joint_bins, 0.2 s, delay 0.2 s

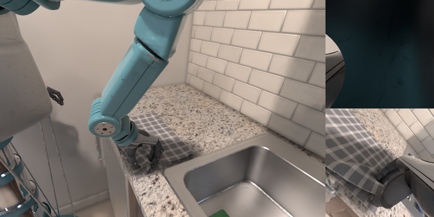R joints -25 95 -63 129 -31 -64 150, 130 -460 932, 0 0 -100, 80 -60 0, 40, tips 15 19 124, 21 74 125, 4 74 125. L joints -10 30 -48 133 -4 -57 19, 251 46 963, 14 -11 -98, -76 63 -18, 96, tips 15 12 123, 21 -106 124, 4 -106 125. Torso joints 476. Camera -243 -619 1324, 85 25 -46, 30 -95 5

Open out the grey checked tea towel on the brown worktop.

128 133 127 132 127 127 131 105 128 128 128 128 128 128 128 128 128 128 128 128 128 128 128 128 255 128 128 128 128 128 128 128 128 128 128
